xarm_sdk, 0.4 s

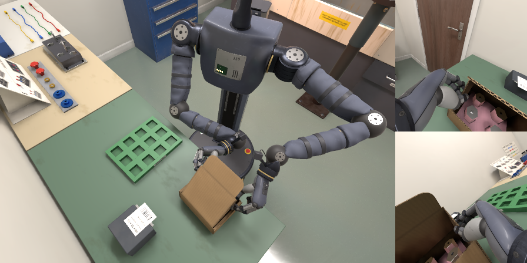R 518 62 104, 99 7 -13, 11 -94 31, 0, tips 18 37 124, 26 54 127, 5 49 125, -10 43 56, -22 42 51. L 580 224 111, 41 -61 -68, -83 -55 -1, 3, tips 20 -38 124, 25 -60 127, 5 -51 124, -10 -43 56, -22 -42 51. Base. Camera 849 201 896, -51 -24 -82, -43 90 1
right.set_servo_cartesian([518.2, 61.6, 104.5, 112.3, -70.2, 73.2])
right.set_gripper_position(0)
right.move_thumb(18.0, 37.0, 124.3)
right.move_index(25.9, 54.2, 126.9)
right.move_middle(5.0, 48.6, 125.4)
right.move_ring(-9.8, 43.0, 55.8)
right.move_little(-21.9, 41.8, 50.9)
left.set_servo_cartesian([580.1, 223.6, 111.1, -179.3, -47.1, -57.0])
left.set_gripper_position(22)
left.move_thumb(19.6, -38.4, 124.3)
left.move_index(25.3, -60.3, 126.6)
left.move_middle(5.2, -51.5, 124.2)
left.move_ring(-10.1, -43.1, 55.9)
left.move_little(-21.8, -41.6, 51.1)
base.move(0.0, 0.0, 0.0)

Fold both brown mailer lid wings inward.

right.set_servo_cartesian([520.0, 64.6, 102.6, 113.8, -69.7, 73.2])
right.set_gripper_position(5)
right.move_thumb(14.3, 56.8, 116.4)
right.move_index(20.4, 37.4, 120.6)
right.move_middle(4.8, 40.7, 121.2)
right.move_ring(-9.9, 43.2, 55.7)
right.move_little(-21.5, 41.5, 51.2)
left.set_servo_cartesian([571.9, 223.4, 107.4, -180.4, -46.6, -57.4])
left.set_gripper_position(194)
left.move_thumb(16.8, -24.6, 124.0)
left.move_index(25.5, -70.8, 125.4)
left.move_middle(5.3, -66.3, 125.2)
left.move_ring(-10.1, -42.1, 57.9)
left.move_little(-21.7, -40.6, 54.1)
